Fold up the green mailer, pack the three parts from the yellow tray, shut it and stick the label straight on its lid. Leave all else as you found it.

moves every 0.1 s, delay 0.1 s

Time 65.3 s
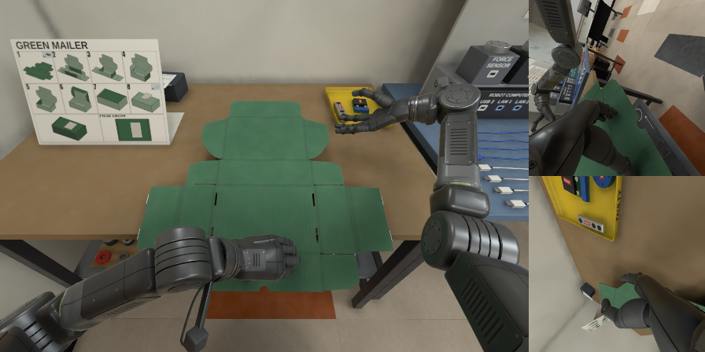C547 R559578390413473542482595525069t541549617i525625614m504639612r483638604l466610599e580588291 L501622298504591542400503502093t515508624i521399626m504399625r487398622l472400604e407612267 E500537

Rt499522480i501508493m500505497l499504496
Rt506514482i501506494m500505497l498504496
Rt508508486i501507493m500505497l498504496
Rt507506487i501508491m500504496
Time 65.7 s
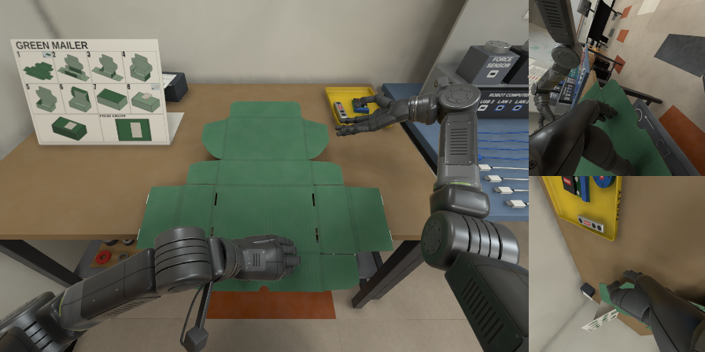C547 R559578390413473542482595525046t543579593i526635606m504647608r482645597l466613596e580588291 L501622298504591542400503502094t515508624i521399626m504399625r487398622l472400604e407612267 E500537

R498507499t505506488m500505496l499505496 Lt502498501
R495522499t504505489l499504496
R488532499501500501500t503503492l499504496
R478530498502499503500t501502495l498504495
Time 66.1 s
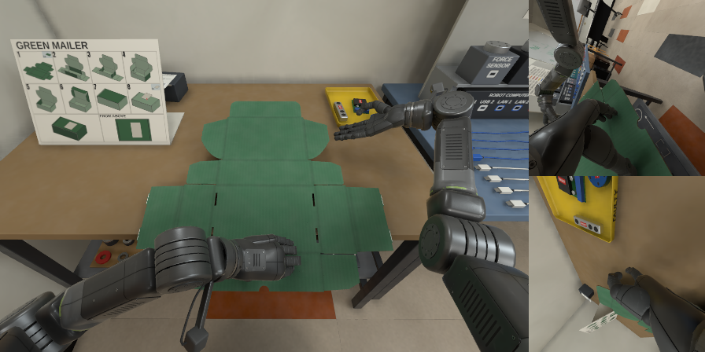C547 R558582391413473542482595525046t552587577i527643597m504654602r482645597l464618591e580590291 L501622298504591542400503503094t515508624i521399626m504399625r487398622l472400604e407612267 E500537

R469520497503499506500t500501496m500501498l498504495
R463511495504499509500t500502496l498504495 Lt501498500
R462506494506498512500t500502495m500502497
R466505493507498514500m500504495l499504495
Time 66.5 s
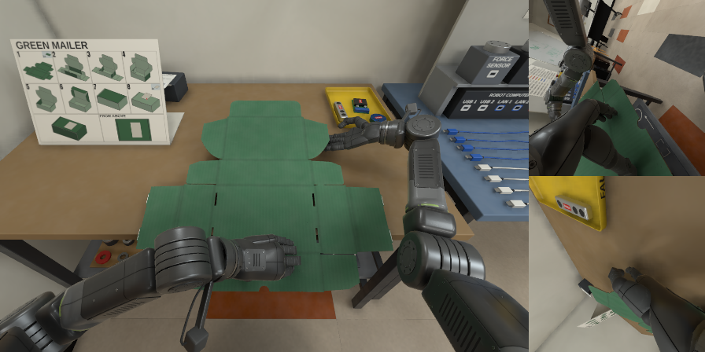C547 R545591389416462539472592529043t554589570i527643597m504652604r482645597l462622587e573598288 L501622298504591542400503502093t515507624i521399626m504399625r487398622l472400604e407612267 E500537

R473505494507498514500t499500498
R480505495506498511500
R488503496504499508500m501500500 L500494500
Rt499500499m500499501 L500485500
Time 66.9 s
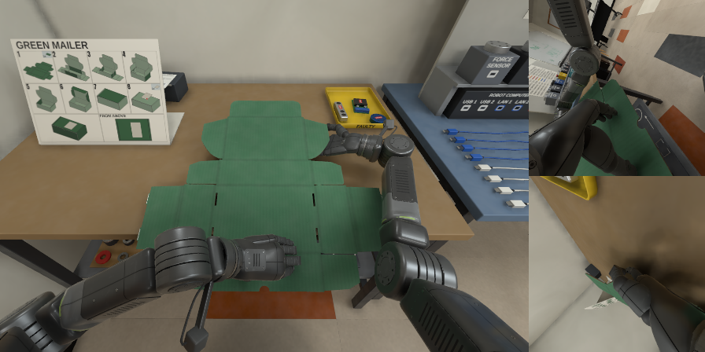C547 R535593387423445532456582536045t553590567i527643597m504656599r482645597l461625583e564603286 L501622298504591542400503502093t515507624i521399626m504399625r487398622l472400604e408612267 E500537

R499500498501500501500t501500500 L501478506502500499500
R500498499t502500500m500499501 L503477518504500499500t499501500
Rm500498502 L504482531507500499500
L504489541509500499500
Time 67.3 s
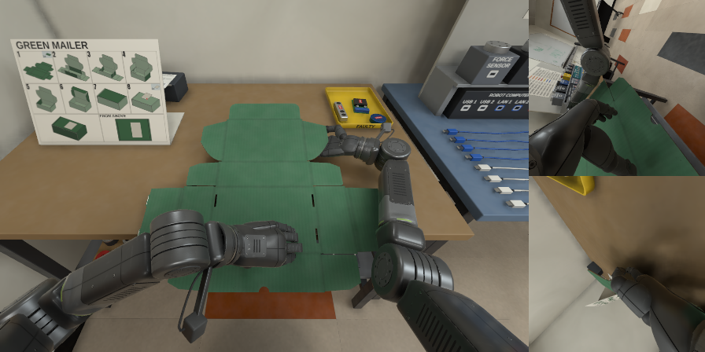C547 R535593387424443531454581537044t554591567i527643597m504655600r482645597l461625583e563604285 L502614304505589545400504503093t516507624i521399626m504399625r487398622l472400604e409609271 E500537

L504498544509501500500
Rt501500501 L504504543509501500500
Rt502501501 L503511531507500499500
L501518515504500499500
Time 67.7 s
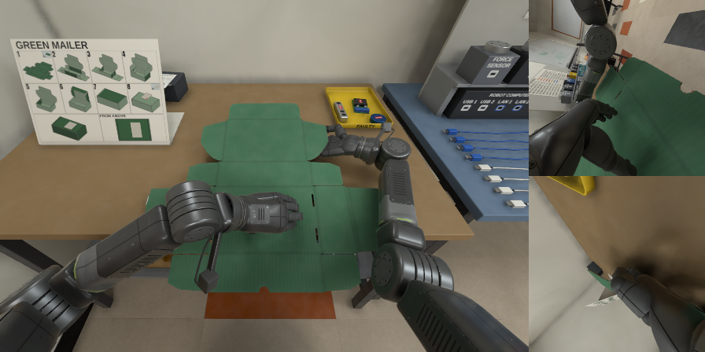C547 R535593387424443531454581537042t555591568i527643597m504653602r482645597l461625583e563604285 L503614321505583555400504504093t515507624i521399626m504399625r487398622l472400604e411606276 E500537

Rt499500500 L500517503
Rl499500499 L499512500
Rl497502497 Lt504497501i501500500
Rl495502495 Li502500500
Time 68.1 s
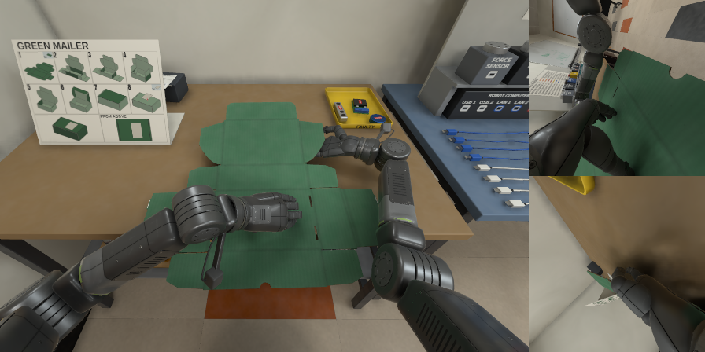C547 R535593387424443531454581537042t554591568i527643597m504653602r482645597l461625583e563604286 L504617324506581558400504504096t511510623i519399626m504399625r487398622l472400604e411608275 E500537

Rt501500500l495502495 Lt506496502i503500500
Rt502500500l496502495 Lt507496502
R499494496502499499500l499503495 Lt507495502
R496484486509496497500t499500500l502504495 Lt508495502i503500500
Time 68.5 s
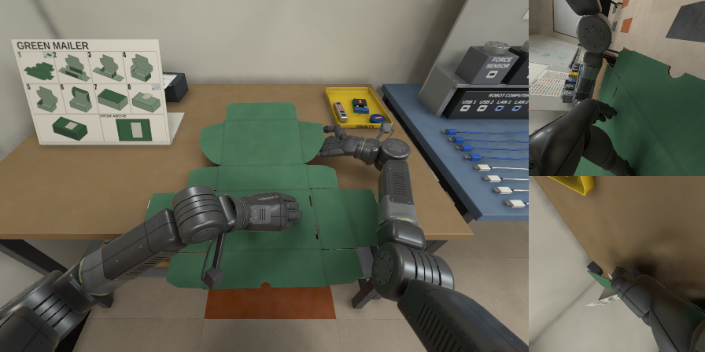C547 R535593387424443531454581538042t556591568i527643597m504653602r482645597l456626580e563604286 L504617324506581558400505504095t512509624i520399625m504399625r487398622l472400604e411608275 E500537

R493474476516494496500t499500500l505504494 Lt505496501i502501500
R491469471520493495500l507502498 Lt504493502i501504501m500502500
R492471471521492495500l508497506e505508493 Lt503489503i501506502m500503500
R494476470520491495500t501500500l505493511e515506493 Lt503490503i501505501m500502500
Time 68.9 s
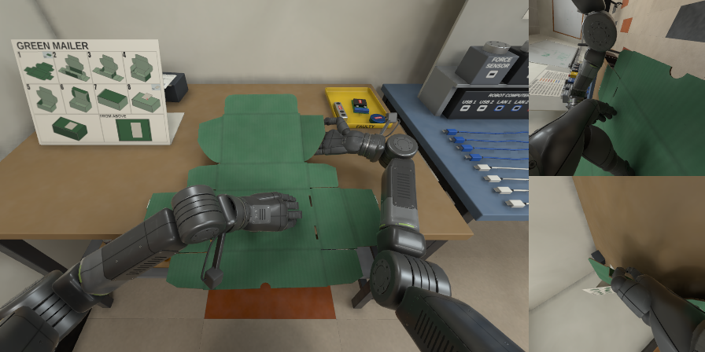C547 R532584377419443511456573552042t555591568i527643597m504653602r482645597l463631574e562607284 L504617324506581558400504504095t511510623i519399625m504400625r487398622l472400604e411608275 E500537

R496481470520491495500t502500500l499492512e522505492 Lt504493502i502503501
R497486469520490495500l494490512e523503492 Lt504494502m500499500
R498489469519490495500t499500500l494491510e524501493 Lt504495502i502502501
R498491470518489495500l493495505e520499495 Lt504496502
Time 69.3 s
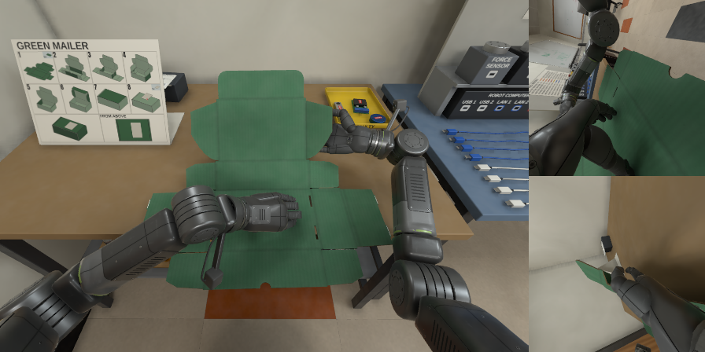C547 R530577364414451484453559566042t557591568i527643597m504653602r482645597l463622587e570609281 L504617324506581558400505504094t511509624i519399625m504401625r487398622l472400604e411608274 E500537

R500493471518488495500l492500498
R502497474517487495500l491502496 Lt504495502i501503501
R504499477516486494500t501500500l494502496
R504501478516485494500t502500500l499503495
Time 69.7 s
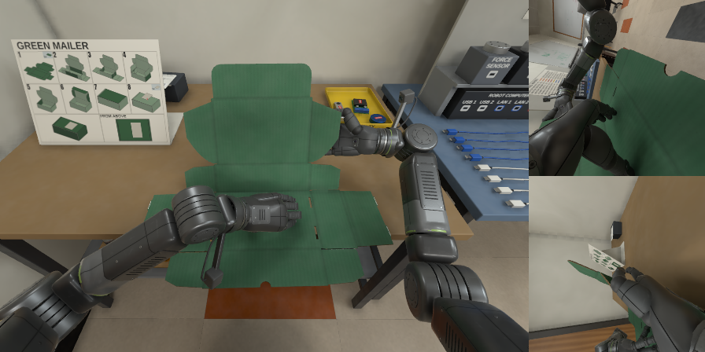C547 R530576353416463461447547571042t555591568i527643597m504653602r482645597l456622586e576607280 L504618324506581558400505504094t511509624i519399626m504400625r487398622l472400604e411608274 E500537

R504501478516484494500l504504495 Lt504492502i501504501m500501500
R504502478516484494500l510504496 Lt504489503i501506501
R504503479516485493500t502501501l512500501e511487507
R503505480516486492500t500502502l511495507e518486504 Lt504491502i502505501
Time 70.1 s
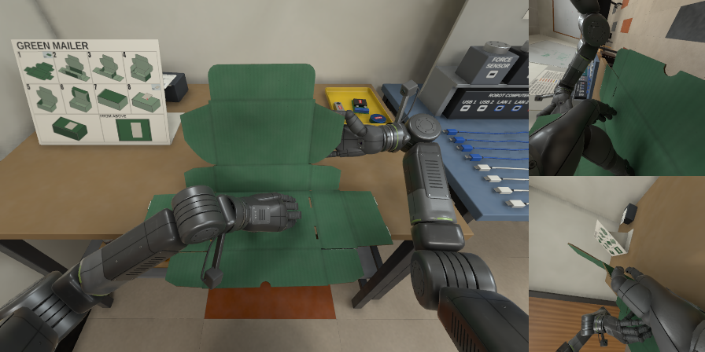C547 R533578343426484435434535567042t557591568i527643597m504653602r482645597l461627579e578603283 L504618324506581558400505504093t511508624i519399625m504401625r487398622l472400604e411608274 E500537

R503507480517486492500t498503502l504494508e521485503 Lt504494502i502504501
R503507480517486493500t497503502l496493509e520485502 Lt504496501i502503501m500499500
R503510480517486493500t500502502l494492509e519486500 Lt504497501
R502514481518487493500t505499501e519489498 Lt504498501i501502501
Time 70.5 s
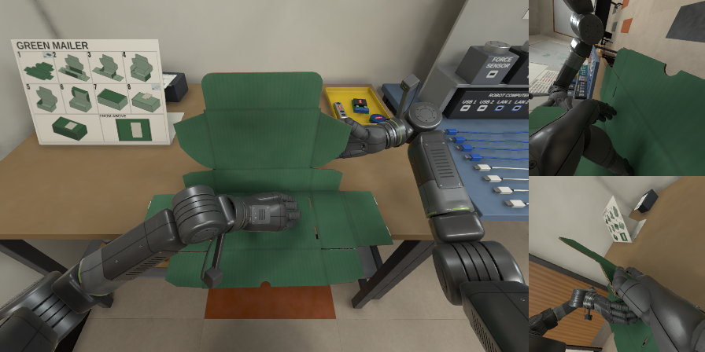C547 R534581335438506422426528561039t556594570i527643597m504653602r482645597l468623585e585597284 L504618324506581558400505504092t511507624i519398625m504401625r487398622l472400604e411608274 E500537

R500519481519489493500t505498499l493497502e520491495 Lt504498501m500499500
R499522483519490493500t503498499l491502496e521493492 Lt504499501
R499524483519491494500t500498499l491502496e516498491 Lt504498501
R498524484519491494500t501498499l493502496e511504491 Lt504495502i502503501m500501500
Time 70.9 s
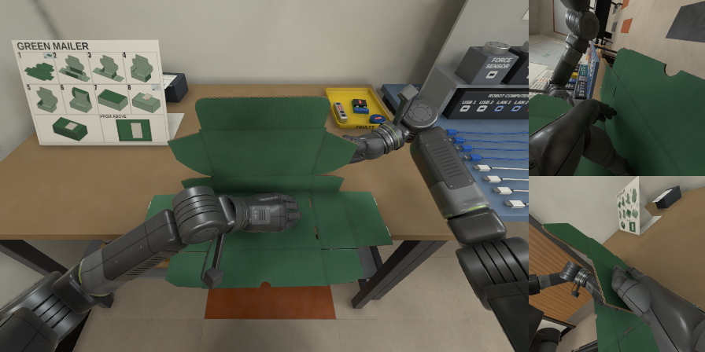C547 R535589328453533418419520555040t561593570i527643597m504653602r482645597l460621588e593593283 L504618324506581558400505504093t511507624i519399626m504400625r487398622l472400604e411608274 E500537

R498523486520491493500t504498499l499503496 Lt504493502i502504501
R497520489520492492500t503499499l505502498
R498518491520492491500t499500500i499499502m499498503r500499501l507501500
R497517492519493491500i498498504m499497504l506500502 Lt504494502i502504501
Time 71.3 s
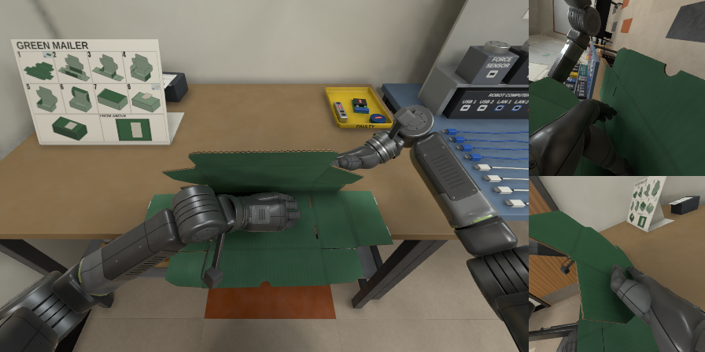C547 R535600323467559427414513549043t563591569i527644596m505654601r482645597l456624583e597594279 L504618324506581558400505504092t511507624i519399625m504401625r487398622l472400604e411608274 E500537

R497516493519493491500t497501500m498496505 Lt504495502i502503501
R498513494516494493500t497501500i498496504m498495505 Lt504496501
R498511495511495494500t494500499i499501499m498498502 Lm500499500
R498508496505497496500i500504494m498500499l500501499 Lt505497501
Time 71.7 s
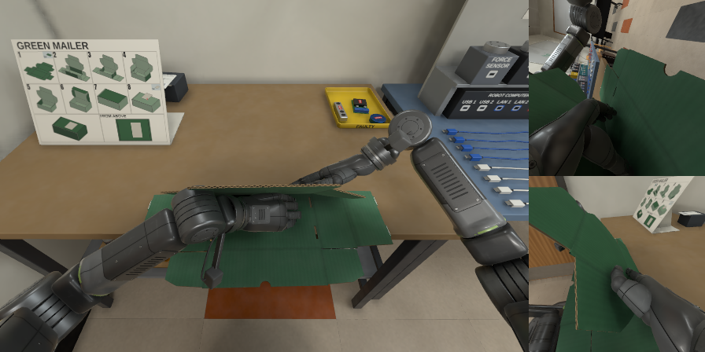C547 R535607322481581445411509545041t560592569i526643597m504652603r482644598l461624585e600595277 L504618324506581558400505504092t510507624i519399625m504401625r487398622l472400604e410608274 E500537

R499507496i502504494m499501498 Lt505497501i502502500
R499505496499498497500t499499503i504504494m500501498 Lt506498501
R500505497t500500506i506504494m502501499
Rt496500508i506504494m503500501 Li503502501
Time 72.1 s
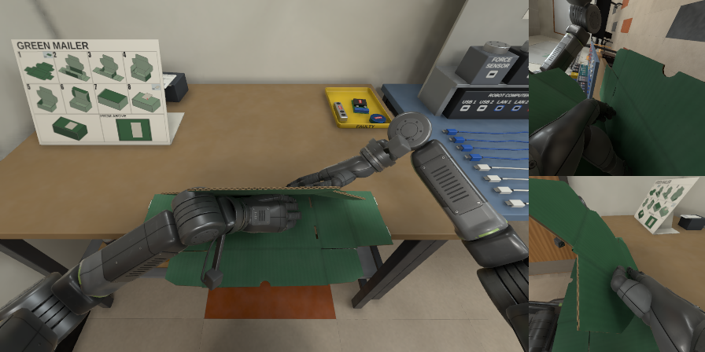C547 R535607321482583447411509544043t557592566i526646594m503654601r482644598l461624584e601595276 L504618324506581558400505504093t509508624i518398625m504400625r487398622l472399604e410608274 E500537

Rt494500509i502502497 Lm500499500
Rt495499509i498498503m500499501 Lt506499501i503501501
Rt498498508i496496506m499499501
Rt503496505
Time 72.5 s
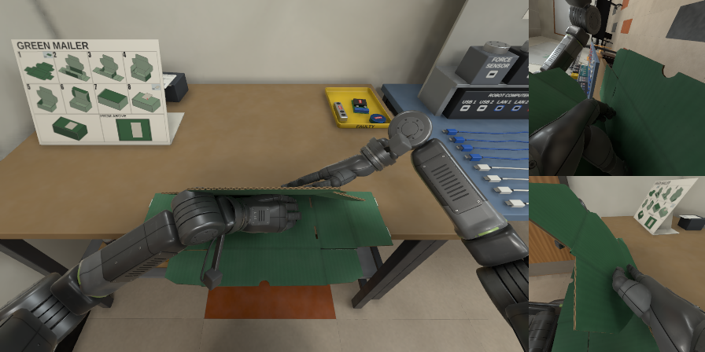C547 R535607322481583447411508544043t556593572i530648591m505653602r482644598l461625584e600595276 L504618324507581559400505505094t508508624i517399625m504399625r487398622l472399604e410608274 E500537

Rt509494503i498496504
Rt516492501i499497503
R500500497494500499500t519492498
R501491499485503504500t519493497
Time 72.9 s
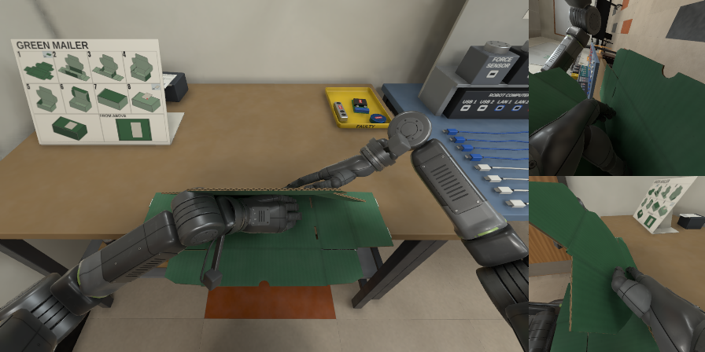C547 R535607322481582446411509545041t558592571i527644596m505653602r482644598l461625584e600595276 L504618324507581559400505505094t508507624i517398625m504399625r487398622l472399604e410608274 E500537

R502484503479505507500t516494496i499499502 Lt507499501
R502480506477507509500t500502498i500497504m500498503 Li502502501
R502477509477508509500t489505501i500498503m500497504
R502475511477509509500t483505501m501496504 L499505499t506498501
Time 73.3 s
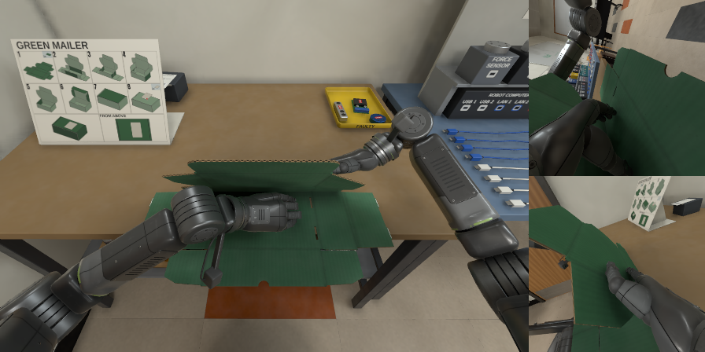C547 R535601323467561427414513549047t575587568i526643597m504654602r482644598l461625584e598595278 L504618324507581558400505505093t509507624i519398625m504399625r487398622l472399604e410608274 E500537

R501472514477509508500t483503499i501499501m501499500 Lt506496502i502503501m500501500
R501471515476509507500t488500500i501500499m501502497 Lt506493502i502505501m500502500
R501474517476510506500t492499501i500501498m500502497 Lt506492502
R502479519477511506500t498497502
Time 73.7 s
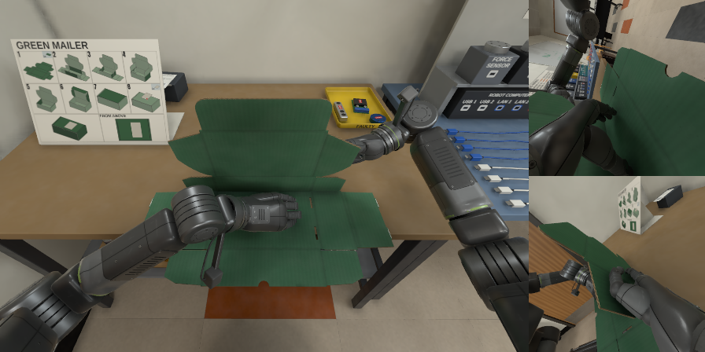C547 R535588328452530418419521555042t555591569i527642598m505653602r482644598l461625584e594593282 L504618324507581558400505505092t509507624i519398625m504400625r487398622l472400604e410608274 E500537

R502487520477512507500t497498501 Lt506494502i501505501
R502495521478513507500t501501498 Lt506496501i501504501m500499500
R505504522480512506500 Lt506498501
R509509522484510504500t502502498 Li502503501
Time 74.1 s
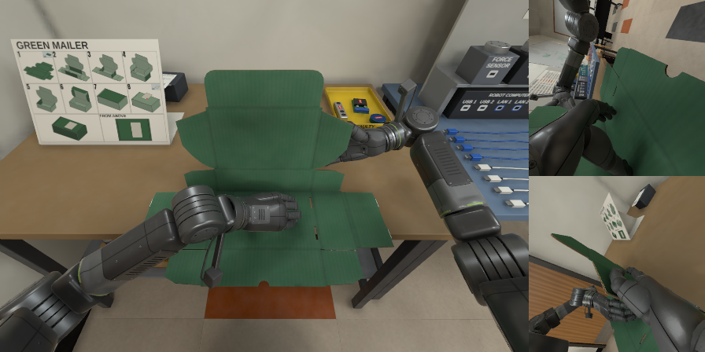C547 R536583337437499423426532560044t553589569i527643597m505653601r482644598l461625584e592593284 L504618324507581558400505504092t509506624i519397625m504401625r487398622l472400604e410608274 E500537

R515516517496505499500 Lt506499501
R520521510511498492500 Lm500499500
R524525504520494488500
R524526502522492487500 Li502502501
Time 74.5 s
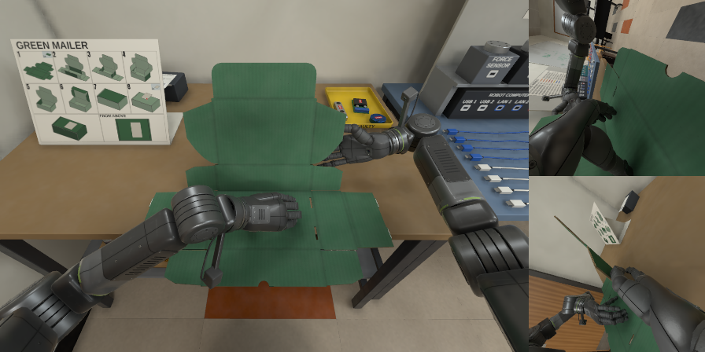C547 R543591343434502425430534563042t555591568i527643597m505653601r482644598l461625584e590590286 L504618324507581558400505505093t509507624i519398625m504400625r487398622l472400604e410608274 E500537

R524527501522491487500 Lt506500501
R524526502523491487500
R524526502523491486500 Lt505499501
R523526501522492487500 Lt505496501i501503501m500501500
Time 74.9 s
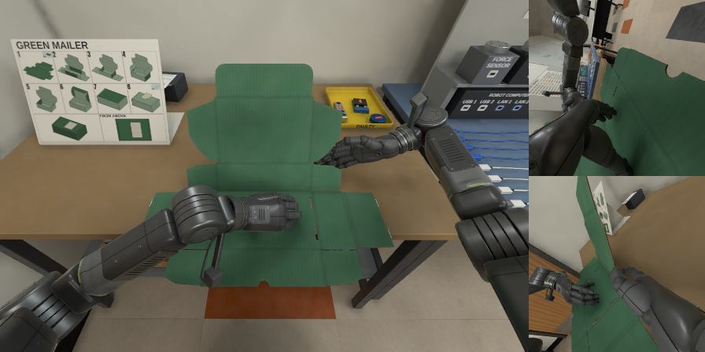C547 R552602344444532423428528564042t555591568i527643597m505653601r482644598l461625584e591583289 L504618324507581558400505505093t510507624i519398625m504399625r487398622l472400604e410608274 E500537

R516518500516494491500 Lt505494502i501505501
R508509499508497495500 Lt505493502m500502500
Rl495501497 Lt505495502i502504501m500501500
Rl490502496 Lt505496501
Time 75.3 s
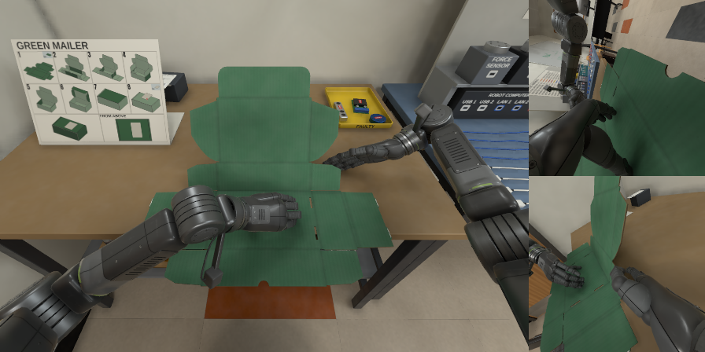C547 R559610345457556429426523563042t555591568i527643597m505653601r482644598l464625583e594582288 L504618324507581558400505504092t510506624i519398625m504400625r487398622l472400604e410608274 E500537

Lt505497501i502503501m500499500
R501500496500500499500l490501496e506499497 Lt505499501
R505498485504498494500l490501496
R509495474509495490500l491501496
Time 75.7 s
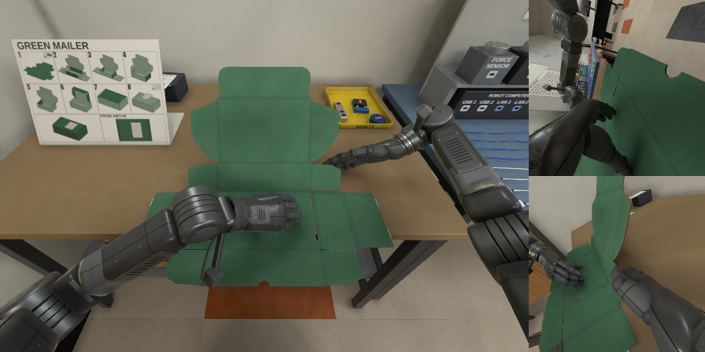C547 R560610344458558430426522563042t555591568i527643597m505653601r482644598l458626581e595582288 L504618324507581558400505504092t510506624i519398625m504400625r487398622l472400604e411608274 E500537

R508495471513491489500l495502496
R504495476515488490500l504501499 Lt505498501
R500498482515486491500i501500501l508499504 Lt505497501
R499499485516485491500i502498503l508499504
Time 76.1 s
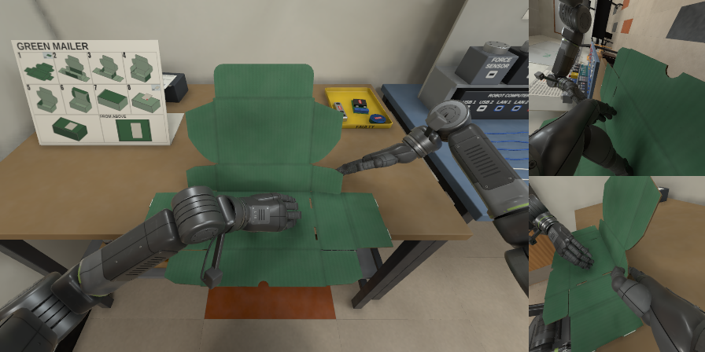C547 R563610334478576439421522557043t555591568i526644596m505653601r482644598l454627579e606585278 L504618324507581558400505504092t510507624i519398625m504400625r487398622l472400604e410608274 E500537

R498500487516484491500
R496498486516484491500i503496504l502499501 Lt505498501
R493494484516486490500
R489490483518488490500i504497502l501498502 Lt505499501i502502501
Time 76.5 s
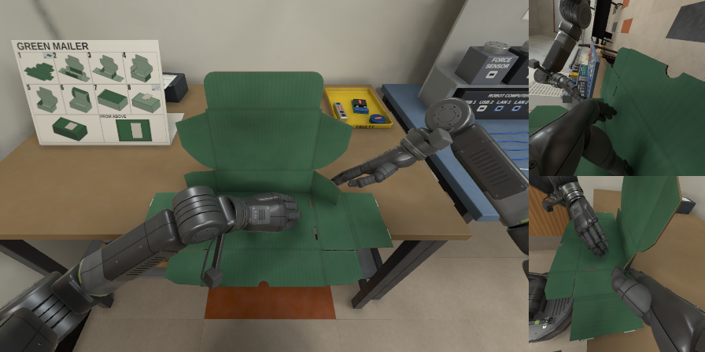C547 R563610330497588453414522546042t555591568i526643598m505653601r482644598l460625582e610585274 L504618324507581558400505504093t510507624i519398625m504400625r487398622l472400604e410608274 E500537

R484487483518490489500i504500499l501499502 Lm500499500
R480485484516494488500i503504496
R473484490510503488500i500506493 Lt505497501i502502500
R466484496505512488500i497506493 Lt505493502i502504501m500502500
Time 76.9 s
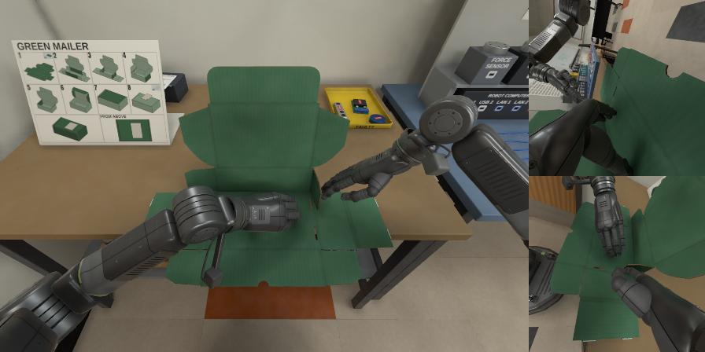C547 R558606325517596477412526540041t555591568i529641599m505653601r482644598l461624584e613583271 L504618325507581558400505504093t510507624i519399626m504399625r487398622l472400604e410608274 E500537

R462486501501517489500i495505493l500501499e478489528 Lt505491502i501505501
R462489502500519490500i494503496e478482529 Lt505493502
R465495503499522493500t501500501i498499502m500499502e479483525 Lt505495501i502504501m500499500
R467501505499523496500t501500500i501496505m501497504e480486520 Lt505497501
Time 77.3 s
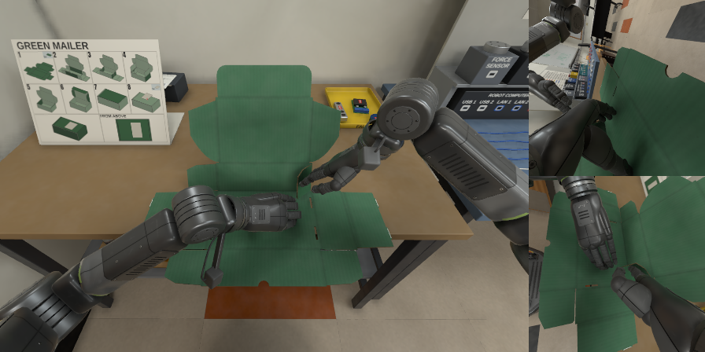C547 R543600324528592474430538561044t555591568i524648591m504652602r482644598l461624584e606578281 L504618324506581558400505504091t510506624i519398625m504401625r487398622l472400604e411608274 E500537

R468504506498523498500t499500500i503496506m501496506e478491518 Lt505498501i502503501
R470504505498522499500t499500499m501498503e478492516 Lt505499501
R480503503498515499500m501502498e486495511
R494500500500504500500i501500500m501505494e498495503 Lt505499501i502502501
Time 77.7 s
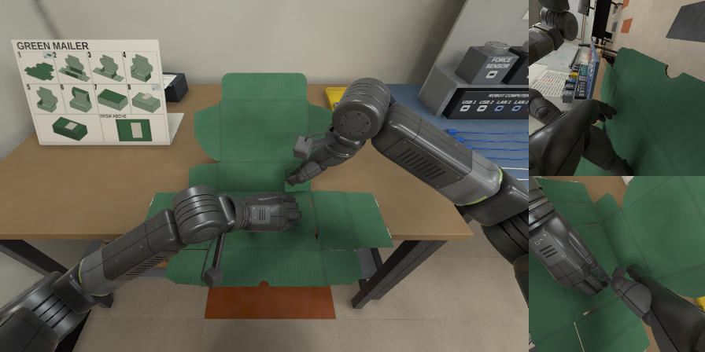C547 R530602326521591464454542578041t554591568i526644596m504648608r482644598l461625584e597574289 L504618324506581558400505504092t510506624i519398625m504400625r487398622l472400604e411608274 E500537

R511496495501492501500t501500501i501501499m500505494e513493494
R523491491502483502500t502500501i500501498m500505494e525492486
R530489489502478502500m499505494 Lt505497501i501503501
R532489489502477503500t499500500i500501498m499505494 Lt505495501i501504501m500501500
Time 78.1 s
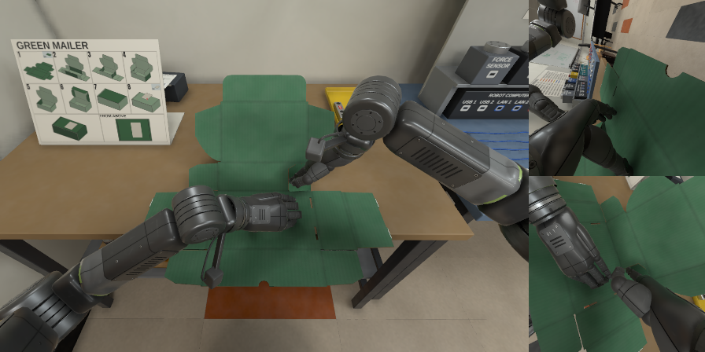C547 R536600324525592468444540572041t556591568i527644597m505650606r482644598l461625584e601571288 L504618324506581558400505504092t510506624i519398625m504400625r487398622l472400604e411608274 E500537

R536487489501478505500i501503496m499505494 Li502505501
R541486490500479507500m500505493 Li502504501
R546484491500480510500m501503497 Lt505496502i502504501
R548485489500482512500t501500500i500502497 Lt505497501i502503501m500499500
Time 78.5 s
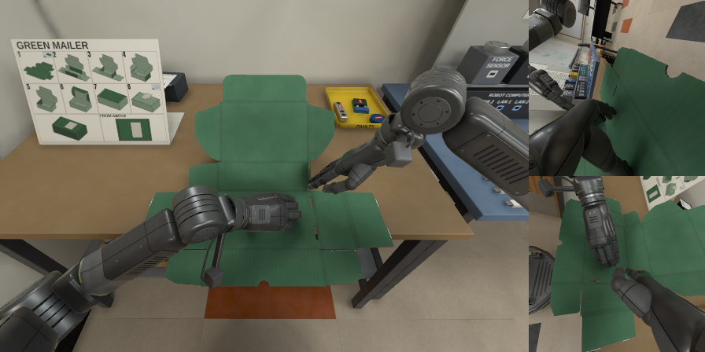C547 R551595320526594478421534552044t554591568i527644596m504656600r482644598l461625584e613570278 L504618324506581558400505504092t510506624i519398625m504401625r487398622l472400604e411608274 E500537

R545491480504488513500t502500500 Lt505498501
R539500470508494514500m500497503 Lt505499501
R532507463511499513500t499500500 Li502502501
R526509461513502513500t499500500 Lt505499501
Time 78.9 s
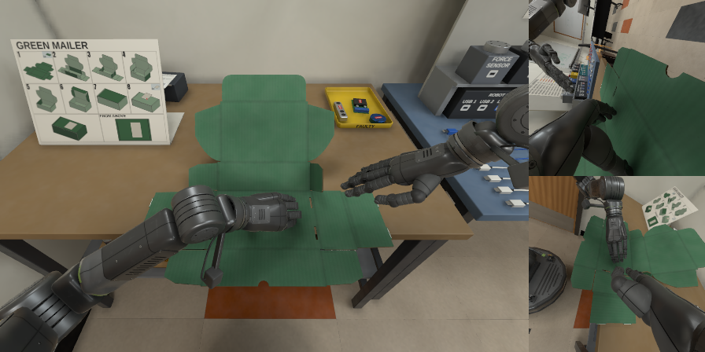C547 R568593312510599489410513541043t556591568i527644597m505655600r482644598l461625584e628568257 L504618324507581558400505504092t510507624i519398625m504400625r487398622l472400604e410608274 E500537

R516507471510502509500
R506502486 Lt505496502i502503501
Lt505491502i502505501m500502500
R499500501t502500500 Lt505489502i502507501
